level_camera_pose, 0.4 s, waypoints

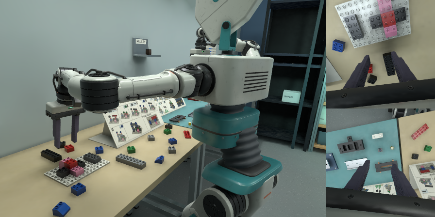R 220 145 1335, 0 100 0, -76 0 -65, 57. L -363 350 780, -14 98 11, -60 0 -80, 56. Base. Camera 438, 1 25 97, 100 -4 0
R555536584500600500424500435057 L409588445486598511440500420056 B500500500

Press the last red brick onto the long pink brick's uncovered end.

R555536584500600500424500436057 L402591467499600500429500430056
